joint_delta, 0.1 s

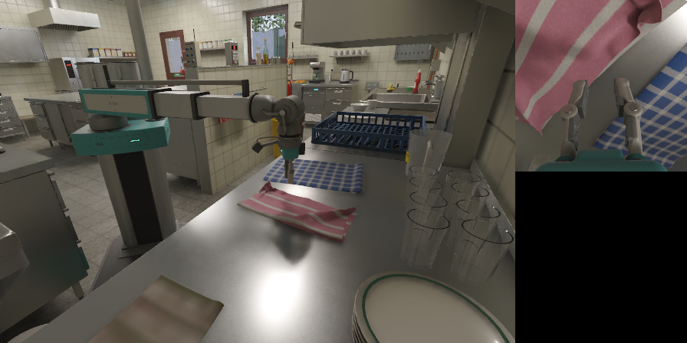R joints -47 152 165 0 -90 -36, 590 589 67, 0 1 -100, -99 12 0, 24. Torso joints 612. Camera 1215 336 376, -89 23 -40, 26 97 -3

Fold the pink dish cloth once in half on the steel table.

R496479479499495509500
